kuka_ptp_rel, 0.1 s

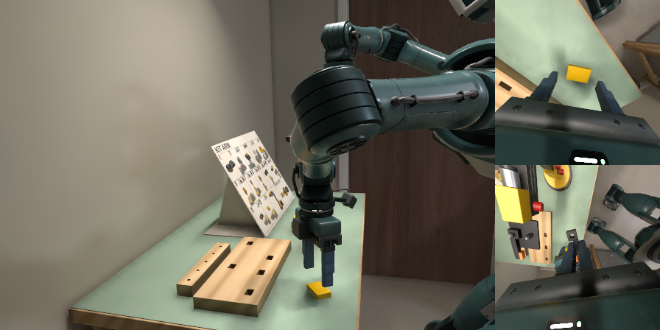R joints 118 2 -93 92 -62 88 138, 353 76 1072, 0 0 -100, -77 -64 0, 8. L joints 96 69 -124 129 72 -67 116, 318 275 808, 0 0 -100, -79 62 0, 72. Torso joints 362. Base. Camera 3 922 1164, 58 -79 -18, -81 -58 -5

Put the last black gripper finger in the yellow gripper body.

R: PTP_REL {A1 0.71, A2 -1.99, A3 -0.46, A4 -4.86, A5 0.50, A6 1.18, A7 1.51}
R: GRIP(0.0)
L: PTP_REL {A1 0.01, A2 0.02, A3 0.00, A4 0.06, A5 -0.03, A6 -0.02, A7 0.04}
